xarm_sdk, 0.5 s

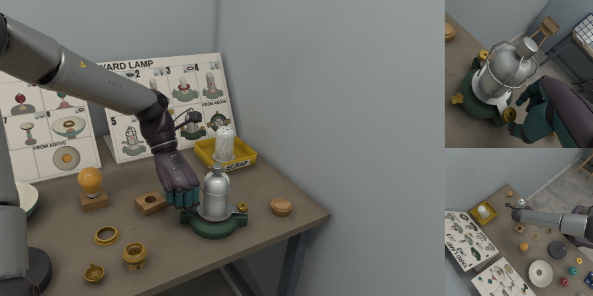R 489 55 59, 0 0 -100, -39 -92 0, 18, tips 13 23 124, 15 70 125, 6 43 74, -10 40 66, -22 39 60. Camera 6 -278 558, 77 39 -50, 48 -87 6
arm.set_servo_cartesian([489.5, 55.5, 59.3, -179.9, -0.2, -23.0])
arm.set_gripper_position(163)
arm.move_thumb(13.4, 23.2, 124.2)
arm.move_index(15.0, 69.8, 125.4)
arm.move_middle(6.2, 43.3, 74.2)
arm.move_ring(-10.2, 40.3, 66.2)
arm.move_little(-21.5, 39.2, 59.9)

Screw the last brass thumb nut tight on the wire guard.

arm.set_servo_cartesian([489.3, 54.9, 59.2, -180.0, -0.1, -26.2])
arm.set_gripper_position(137)
arm.move_thumb(16.5, 24.2, 124.2)
arm.move_index(15.1, 64.8, 125.4)
arm.move_middle(6.1, 43.3, 74.3)
arm.move_ring(-10.3, 40.4, 66.2)
arm.move_little(-21.3, 39.1, 59.9)
